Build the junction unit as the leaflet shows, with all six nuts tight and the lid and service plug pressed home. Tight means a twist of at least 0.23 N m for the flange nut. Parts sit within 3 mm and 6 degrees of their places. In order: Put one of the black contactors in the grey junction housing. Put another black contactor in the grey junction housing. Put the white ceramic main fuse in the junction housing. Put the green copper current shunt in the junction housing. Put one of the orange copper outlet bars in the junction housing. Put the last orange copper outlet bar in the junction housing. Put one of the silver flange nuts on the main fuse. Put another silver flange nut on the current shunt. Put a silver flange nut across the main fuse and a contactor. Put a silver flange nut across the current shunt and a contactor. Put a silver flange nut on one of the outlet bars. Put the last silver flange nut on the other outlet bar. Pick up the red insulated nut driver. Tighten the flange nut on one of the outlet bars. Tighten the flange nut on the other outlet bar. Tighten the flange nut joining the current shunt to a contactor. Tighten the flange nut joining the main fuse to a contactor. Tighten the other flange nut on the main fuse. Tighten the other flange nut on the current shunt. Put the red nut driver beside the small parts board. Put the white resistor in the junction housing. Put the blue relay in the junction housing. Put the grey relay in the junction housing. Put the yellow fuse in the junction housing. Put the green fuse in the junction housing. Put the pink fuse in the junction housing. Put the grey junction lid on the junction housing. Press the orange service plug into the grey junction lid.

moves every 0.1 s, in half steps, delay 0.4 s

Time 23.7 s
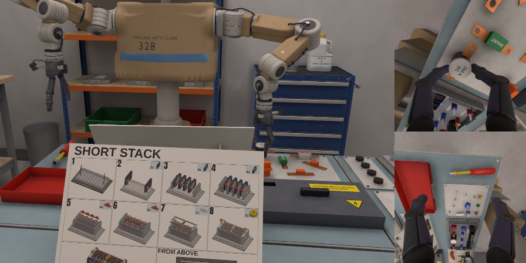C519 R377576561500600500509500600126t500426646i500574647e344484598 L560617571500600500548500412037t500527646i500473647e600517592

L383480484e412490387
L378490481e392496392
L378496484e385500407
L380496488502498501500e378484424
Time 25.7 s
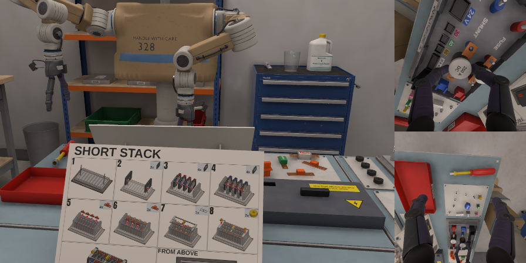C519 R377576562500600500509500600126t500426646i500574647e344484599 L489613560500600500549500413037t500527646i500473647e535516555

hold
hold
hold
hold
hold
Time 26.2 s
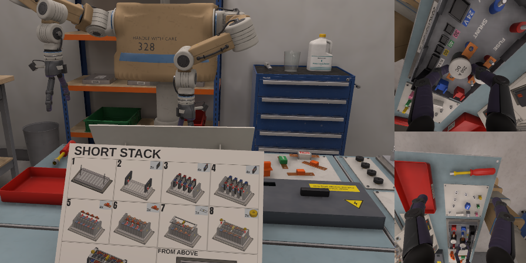C519 R377576562500600500509500600126t500426646i500574647e344484599 L489613560500600500549500413037t500527646i500473647e535516555

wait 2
L500498500
L498500499498500499500
L500502500
L502504501
L503504503
L503504503
L503504503
L502504501
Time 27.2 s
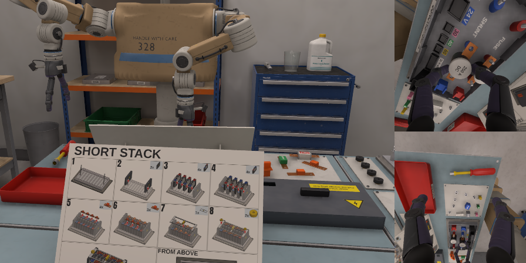C519 R377576562500600500509500600126t500426646i500574647e344484599 L489614560501600500549500413037t500527646i500473647e534517555

hold
hold
hold
L503506503
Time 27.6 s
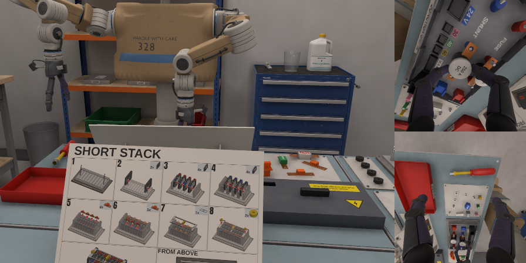C519 R377576562500600500509500600126t500426646i500574647e344484599 L489616560501600500549499413037t500527646i500473647e534518555

L503514503
L500514503
L502508501
hold
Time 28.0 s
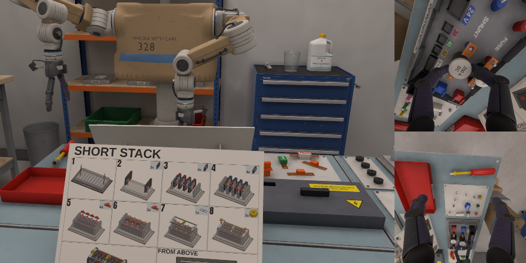C519 R377576562500600500509500600126t500426646i500574647e344484599 L489617560501600500549500413037t500527646i500473647e534519555

hold
L503500503t500489497i500518495
L503498503t500499500i500501500
Lt500502500i500498500
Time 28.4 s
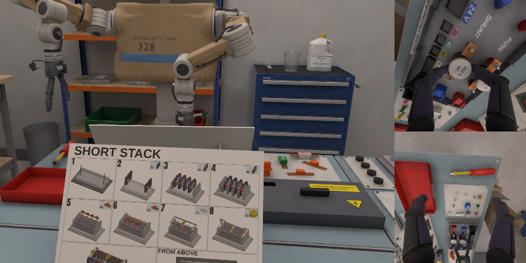C519 R377576562500600500509500600126t500426646i500574647e344484599 L489619560500600500549500413037t500527646i500473647e534521555

Lt500504500i500496500
Li500497500
hold
Li500498500
Li500499500
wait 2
L502492501
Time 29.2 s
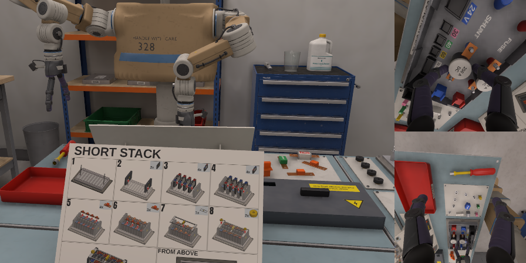C519 R377576562500600500509500600126t500426646i500574647e344484599 L489619560501600500549500413047t500532646i500468647e534521555

L503484503
L503478503
L502478501
L502482501
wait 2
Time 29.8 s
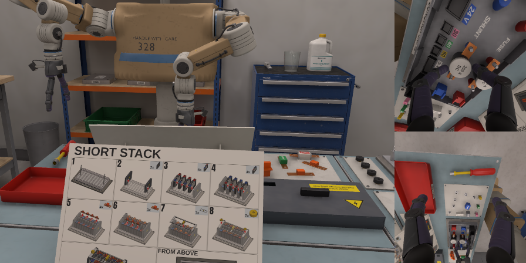C519 R377576562500600500509500600126t500426646i500574647e344484599 L489617560501600500549499413047t500532646i500468647e534519555

hold
L510478503t500495500i500505500
L523462504500502500500
L556466508500508500500t500495500i500505500
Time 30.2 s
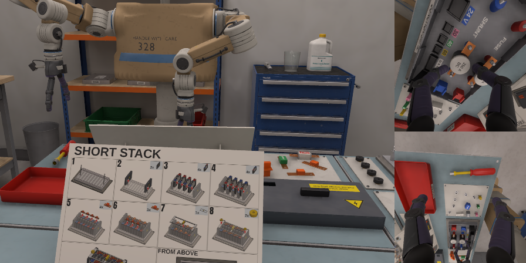C519 R377576562500600500509500600126t500426646i500574647e344484599 L489615560500600500549499413047t500532646i500468647e534518555

L592480512500514500500t500497499i500505499e586474506
L615492512500518500500t500487496i500519494
L625496513502520501500t500494499i500509498
L632498514500520500500t500487497i500518494
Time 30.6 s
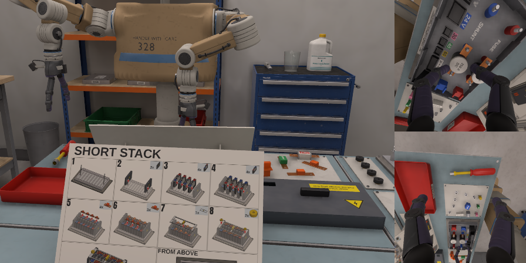C519 R376576562500600500509500600126t500426646i500574647e344484599 L495609560501600499546499411038t500527646i500473647e541514555

L631498515500520500500t500506502i500491503
L628498515501520498500t500507502i500490503e616492570
L629498514501520498500e608492582
L630498512498520499500e604498600
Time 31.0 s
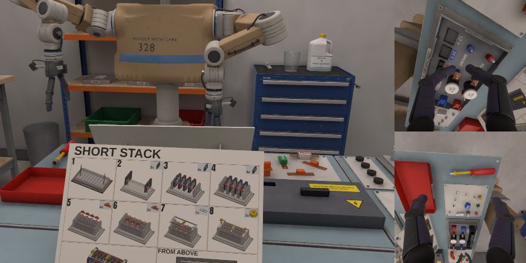C519 R377576562500600500509500600126t500426646i500574647e344485599 L521608562500600499534499406016t500518644i500486643e567511561

L629500514498520499500e592510608
L628498513500520497500
L626498514501520498500
L629498514501520498500
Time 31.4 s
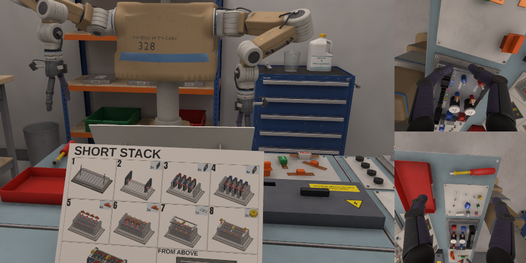C519 R377576562500600500509500600126t500426646i500574647e344484598 L549608565499600500519500402031t500524646i500477646e592510580

L628498513498520499500
L622500513498520499500
L615508512500518497500
L583526509500514497500
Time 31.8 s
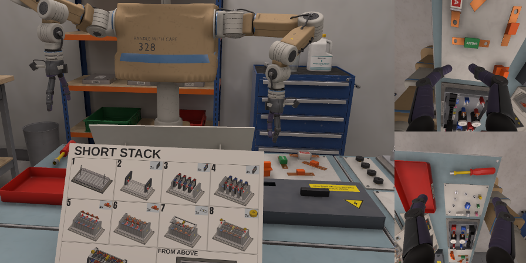C519 R377576562500600500509500600126t500426646i500574647e344485599 L577609567499600500505500400032t500525646i500476646e606513604

L546540504
L519538503500504497500
L504528501
L497516503
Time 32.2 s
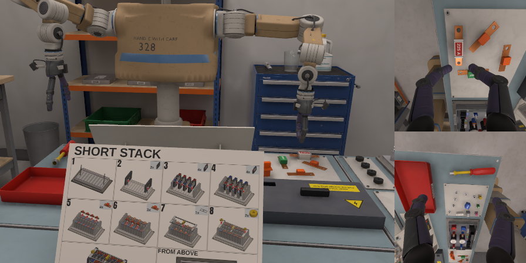C519 R377576562500600500509500600126t500426646i500574647e344485599 L600612569498600500492500400032t500525646i500476646e608515615

L496508502
L497504503
hold
L499498502
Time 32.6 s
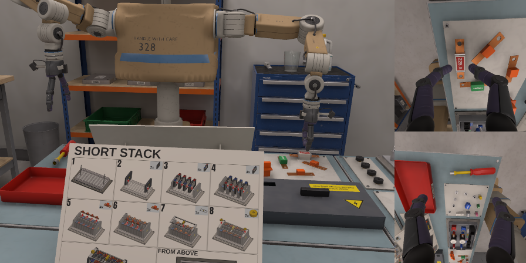C519 R377576561500600500509500600126t500426646i500574647e344485599 L603619569499600501491501400032t500525646i500476646e608515612

hold
hold
hold
hold
L496496502
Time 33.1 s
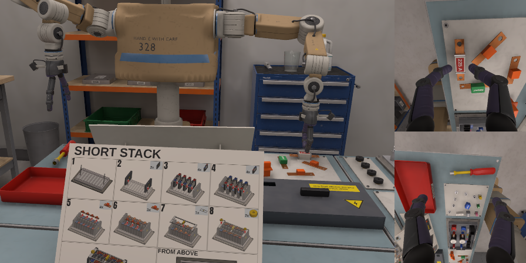C519 R377576562500600500509500600126t500426646i500574647e344485599 L603620569500600500491500400032t500525646i500476646e608515611

L493496502
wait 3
L496510502498502499500
L493524502
L495528503
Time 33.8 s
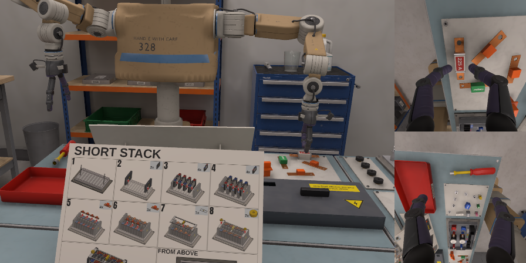C519 R377576562500600500509500600126t500426646i500574647e344485599 L602620569500600500491500400032t500525646i500476646e608515611

L497524503
L497514503
hold
hold
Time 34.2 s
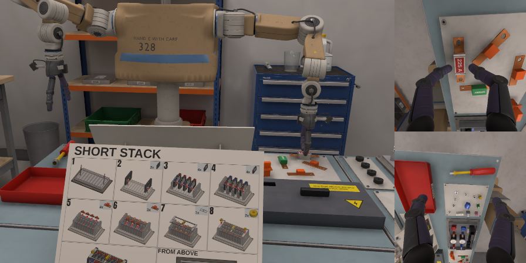C519 R377576562500600500509500600126t500426646i500574647e344485599 L601624569500600500490500401032t500525646i500476646e607516608

hold
Lt500495500i500505500
L499498502
hold
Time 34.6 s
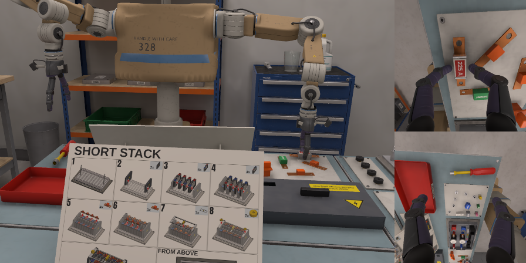C519 R377576562500600500509500600126t500426646i500574647e344485599 L601627569500600500490500401032t500525646i500476646e607517607

Lt500495500i500505500
Lt500495500i500505500
L499492502t500499500i500501500
L499474502t500489495i500517493
L496452502t500478489i500533483
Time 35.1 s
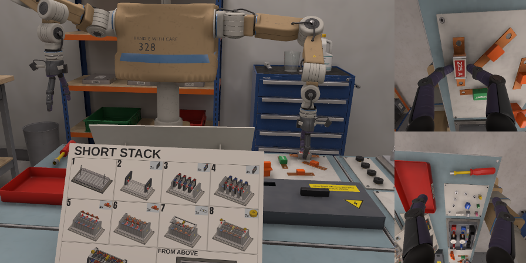C519 R377576562500600500509500600126t500426646i500574647e344485599 L601627569500600500490500401022t500519646i500481647e607517607

L487426500t500472485i500540475
L471414494t500472485i500541474
L434434482t500471484i500542473
L398466470
L380486463
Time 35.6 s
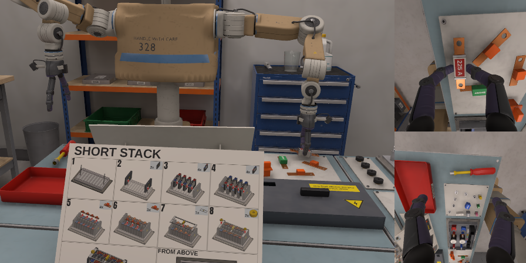C519 R377576562500600500509500600126t500426646i500574647e344485599 L601620569500600499490500401018t500517645i500482646e608515613

L375494463502500501500
L373496465
L372496466
L375496466
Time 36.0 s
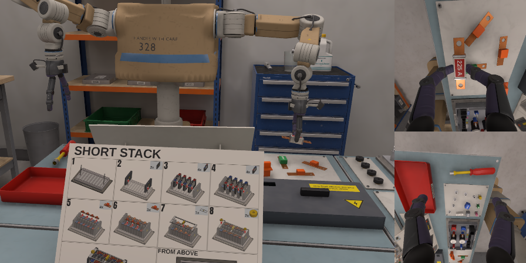C519 R377576562500600500509500600126t500426646i500574647e344485598 L585609564501600499490499401017t500516645i500483646e605513604

L375496466
L376496464
L378496466e397504417
L376496464e391504428
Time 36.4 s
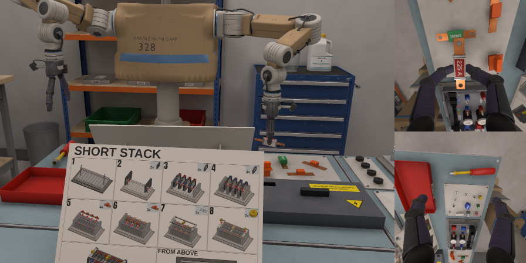C519 R377576562500600500509500600126t500426646i500574647e344485599 L558609556501600500490500401017t500516645i500483646e593514581

L380498465e392506442
L392506470e395514454
L410514474e409514468
L449526486499500502500
